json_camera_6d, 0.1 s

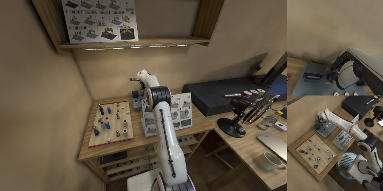R -16 -44 1070, -3 80 60, 13 -59 79, 17, tips 21 46 176, 33 80 178, 8 88 177, -15 62 79, -31 59 72. Base. Camera 1545, 0 -79 -61
{"arm": {"position": [-0.016, -0.044, 1.070], "rotation": [-0.991, -0.102, 0.083, 0.127, -0.595, 0.794], "gripper": 0.017, "thumb": [0.021, 0.046, 0.176], "index": [0.033, 0.080, 0.178], "middle": [0.008, 0.088, 0.177], "ring": [-0.015, 0.062, 0.079], "little": [-0.031, 0.059, 0.072]}, "base": [0.000, 0.000, 0.000]}

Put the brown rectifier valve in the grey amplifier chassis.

{"arm": {"position": [-0.015, -0.035, 1.076], "rotation": [-0.991, -0.102, 0.087, 0.131, -0.591, 0.796], "gripper": 0.002, "thumb": [0.026, 0.077, 0.165], "index": [0.031, 0.069, 0.174], "middle": [0.008, 0.070, 0.169], "ring": [-0.015, 0.062, 0.079], "little": [-0.031, 0.059, 0.072]}, "base": [0.000, 0.000, 0.000]}
